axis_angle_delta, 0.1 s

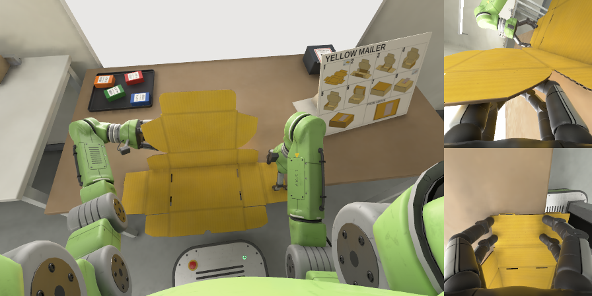R 361 -233 758, -1 5 -100, -100 4 2, 81, tips 18 -48 147, 18 49 147, -18 48 147, -18 -46 147. L 499 109 852, -9 -99 -15, -29 17 -94, 0, tips 18 3 145, 18 -6 146, -18 -5 146, -18 4 146. Base. Camera 95 -6 1442, 49 -7 -87, -13 -99 0

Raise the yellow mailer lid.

right position: -0.3 0.0 -1.3; rotation: 0.74 -0.67 -0.08 1.6; gripper: 6.6; thumb: 0.0 0.0 0.0; index: 0.0 -0.5 0.2; middle: 0.0 0.0 0.0; ring: 0.0 -0.4 0.0
left position: -1.5 -0.4 0.8; rotation: 0.19 -0.91 -0.38 8.0; thumb: 0.0 -2.9 -2.1; index: 0.0 4.1 -3.3; middle: 0.0 4.3 -3.5; ring: 0.0 -4.3 -3.5
base: 0.0 0.0 0.0
